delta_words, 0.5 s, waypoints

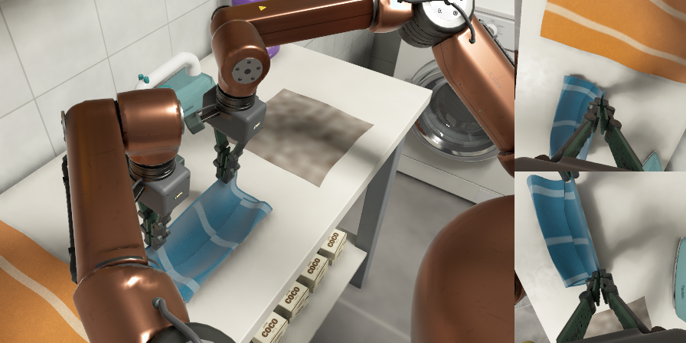R -60 640 676, -13 99 9, -81 -16 57, 3. L -170 639 517, -14 99 9, -80 -17 57, 3. Camera 727, 0 69 73, 100 0 0

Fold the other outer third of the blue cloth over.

R right 42 down 28 near 29 tipaway 1 tipleft 2 close 3 L right 41 down 29 near 30 tipaway 1 tipleft 2 close 3
